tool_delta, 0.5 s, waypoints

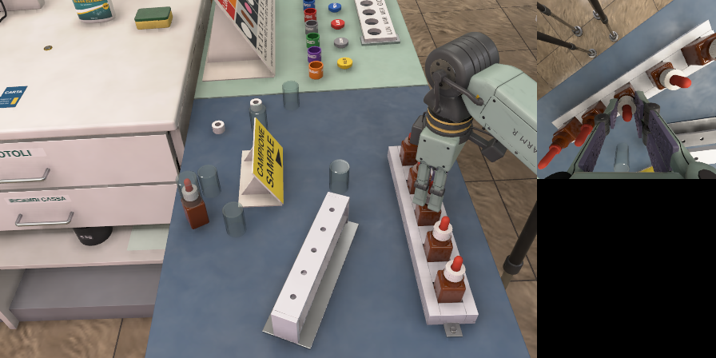R 225 622 562, 0 100 0, -56 1 -83, 25. Base. Camera 715, -6 71 70, 100 8 0

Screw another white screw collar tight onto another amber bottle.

R499500500499500518493 B500500500
